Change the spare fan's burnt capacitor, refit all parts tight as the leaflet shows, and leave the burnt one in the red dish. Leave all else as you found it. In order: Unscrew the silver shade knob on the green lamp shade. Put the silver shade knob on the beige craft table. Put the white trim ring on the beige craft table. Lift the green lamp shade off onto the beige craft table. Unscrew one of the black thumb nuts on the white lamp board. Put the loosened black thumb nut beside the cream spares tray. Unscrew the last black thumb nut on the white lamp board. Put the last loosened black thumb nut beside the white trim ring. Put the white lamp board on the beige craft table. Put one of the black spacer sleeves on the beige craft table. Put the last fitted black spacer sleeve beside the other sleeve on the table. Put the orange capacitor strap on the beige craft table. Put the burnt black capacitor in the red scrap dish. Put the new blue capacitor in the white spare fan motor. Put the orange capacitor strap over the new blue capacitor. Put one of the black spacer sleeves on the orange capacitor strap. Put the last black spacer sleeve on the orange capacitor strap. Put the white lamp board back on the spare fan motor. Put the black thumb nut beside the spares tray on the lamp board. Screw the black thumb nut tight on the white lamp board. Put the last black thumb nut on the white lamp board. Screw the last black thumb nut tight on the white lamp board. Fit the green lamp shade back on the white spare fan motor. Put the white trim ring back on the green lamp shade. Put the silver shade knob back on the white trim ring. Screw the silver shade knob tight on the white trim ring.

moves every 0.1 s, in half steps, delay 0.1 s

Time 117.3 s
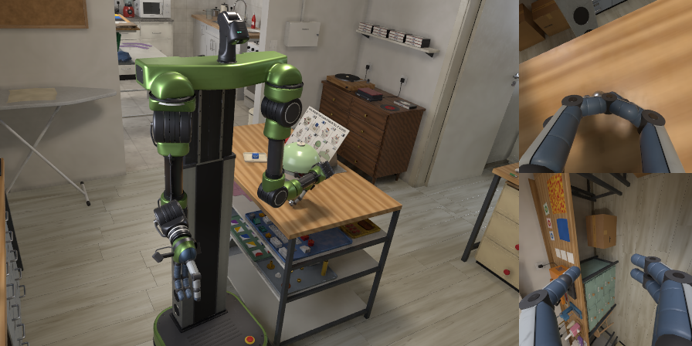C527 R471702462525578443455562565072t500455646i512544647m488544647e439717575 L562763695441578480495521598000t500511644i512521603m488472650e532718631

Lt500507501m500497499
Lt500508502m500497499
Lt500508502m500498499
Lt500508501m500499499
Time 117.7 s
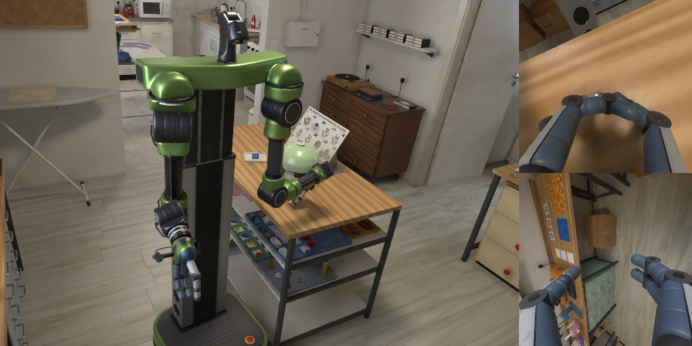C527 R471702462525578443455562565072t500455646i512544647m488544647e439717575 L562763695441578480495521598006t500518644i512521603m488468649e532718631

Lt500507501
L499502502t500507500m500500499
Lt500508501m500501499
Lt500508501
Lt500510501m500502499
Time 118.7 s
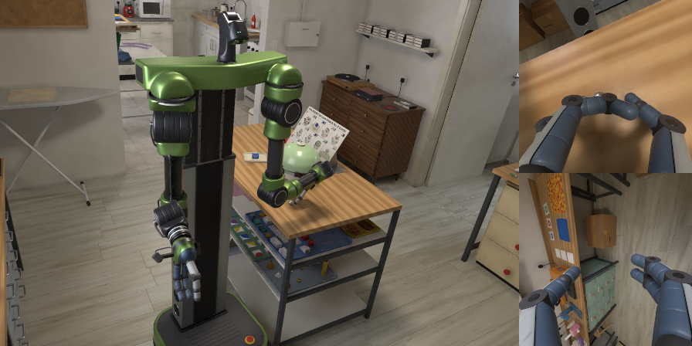C527 R470702461525578443455562565072t500455646i512544647m488544647e439717575 L562762695440578481495520598029t500542646i512521603m488469647e532718631

L508444503t500496500
L506444502t500484500
L504446501t500482500
L502452501
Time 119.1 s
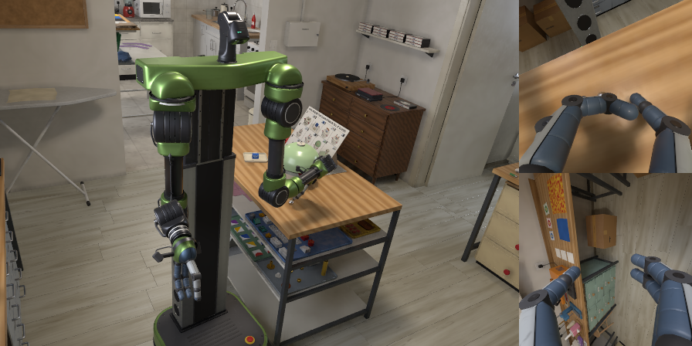C527 R471702462525578443455562565072t500455646i512544647m488544647e439717575 L563754696441578481495521598028t500541646i512521603m488469647e533718632

L502458501t500494500
L499466502
L499476502
L499484502
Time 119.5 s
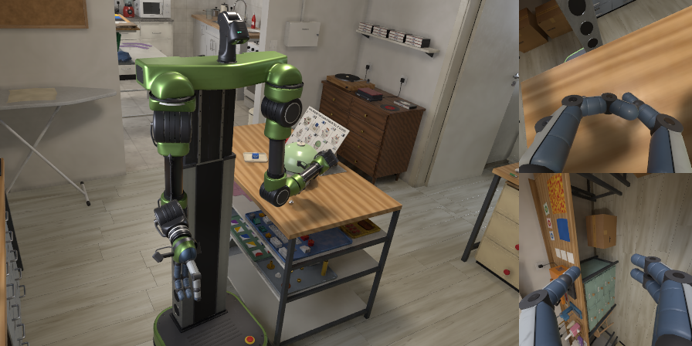C527 R471702462525578443455562565072t500455646i512544647m488544647e439717575 L563747696441578481495521598020t500533646i512521603m488469647e534717633

L500490500
hold
hold
L499498502
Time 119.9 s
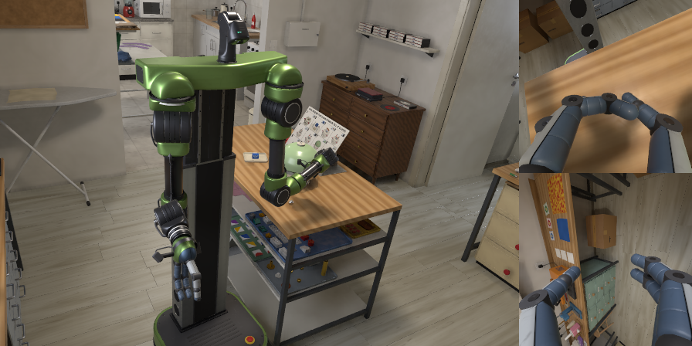C527 R471702462525578443455562565072t500455646i512544647m488544647e439717575 L564746696441578480495521598020t500532646i512521603m488469647e535717633

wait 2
Lt500498500i500456542m500502500
Li500451543
Li500462531
Li500475509
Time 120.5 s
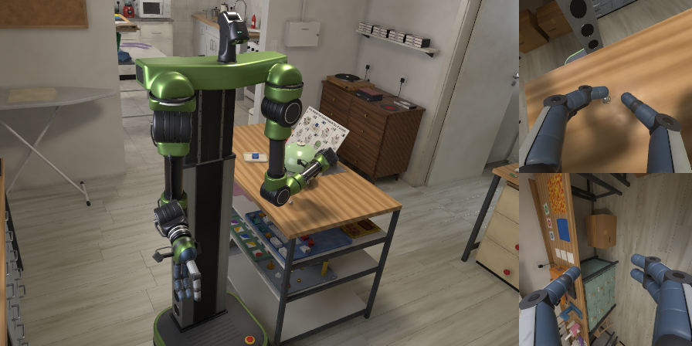C527 R471702462525578443455562565072t500455646i512544647m488544647e439717575 L564746696441578480495521598035t500531646i512487642m488470647e535717633

Li500489503
hold
hold
hold
hold
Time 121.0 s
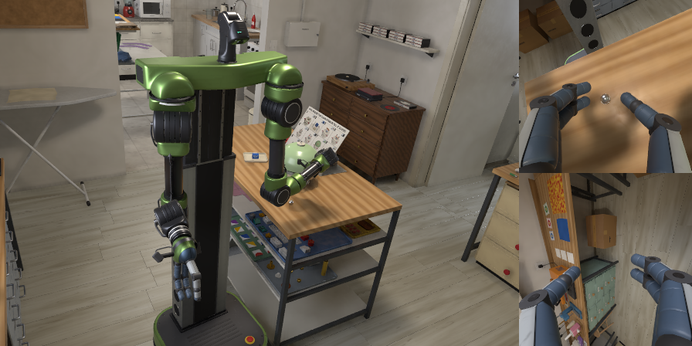C527 R471702462525578443455562565072t500455646i512544647m488544647e439717575 L564746696441578480495521598042t500531646i512471647m488471647e535717633

L500500500
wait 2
L529496502502504497500
L559490504506510492500
L588484503508514489500
L602480501510516487500
L612476494511518486500
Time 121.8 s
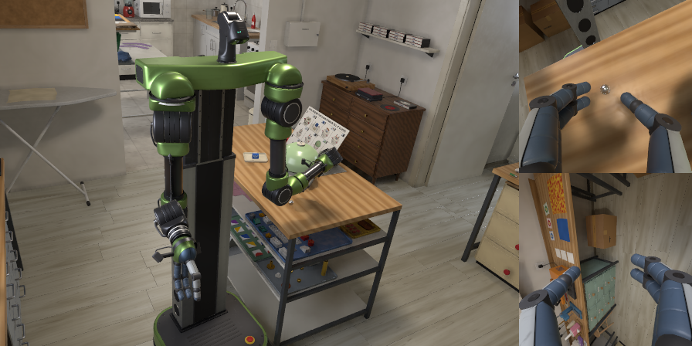C527 R470702462525578443455562565072t500455646i512544647m488544647e439717575 L571745696442580485500519598042t500531646i512471647m488471647e538717635

L620474487509520484500
L626470479509520482500
L632468471509520482500
L633468460507522480500
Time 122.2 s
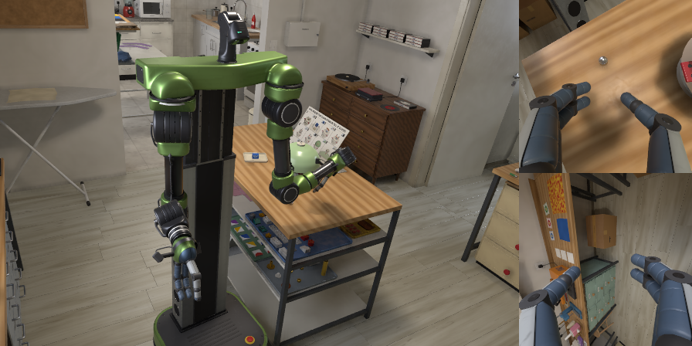C527 R471702462525578443455562565072t500455646i512544647m488544647e439717575 L589741695447585495511513599042t500531646i512471647m488471647e545716638

L632472447506522482500
L628480433505524484500
L622488421502524487500
L614494405501526488500
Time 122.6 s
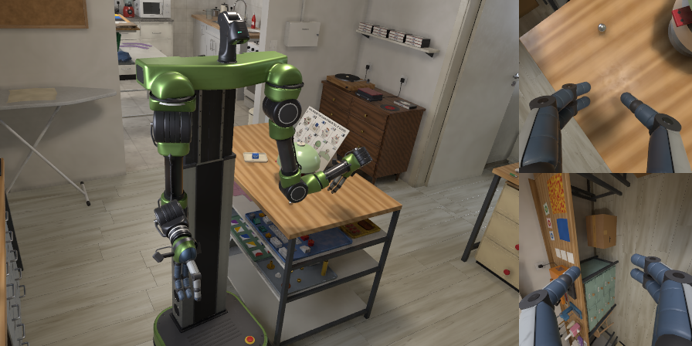C527 R471702462525578443455562565072t500455646i512544647m488544647e439717575 L611737688455589504524507597042t500531646i512471647m488471647e555714639

L609496394500526490500
L606496382498526489500
L600496373498526489500
L596496362497526490500
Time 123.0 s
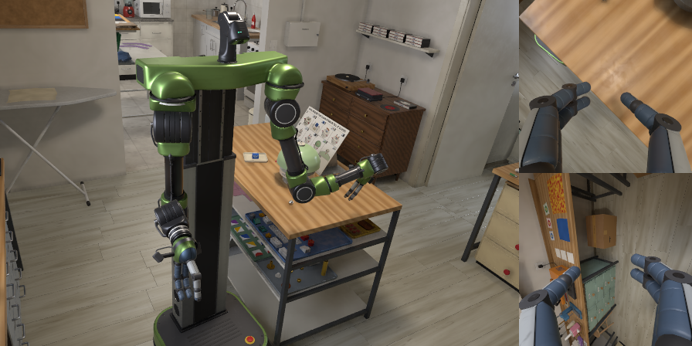C527 R471702462525578443455562565072t500455646i512544647m488544647e439717575 L629736672461592511538505592042t500531646i512471647m488471647e563712635

L591494353497528490500
L582492344497528490500
L574492335496528489500
L563490327496528489500
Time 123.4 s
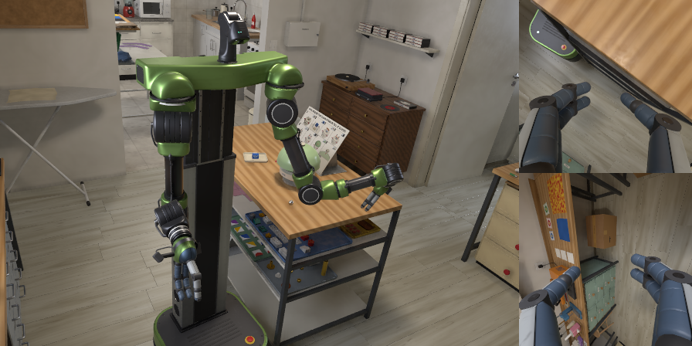C527 R471702462525578443455562565072t500455646i512544647m488544647e439717575 L644736650468593516551503586042t500530646i512471647m488471647e570709629

L552490321496528489500
L541488313494528491500
L530490307494530491500
L518488303493530492500
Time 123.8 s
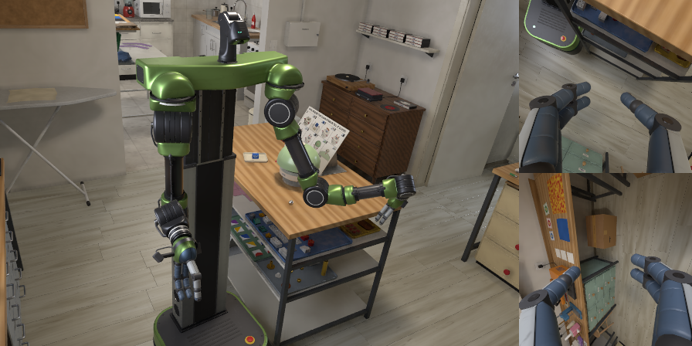C527 R471702462525578443455562565072t500455646i512544647m488544647e439717576 L654735622475595519564502577042t500530646i512471647m488471647e576705618

L507488300492530491500
L494486298492528491500
L481484296492528491500
L465482296492528491500
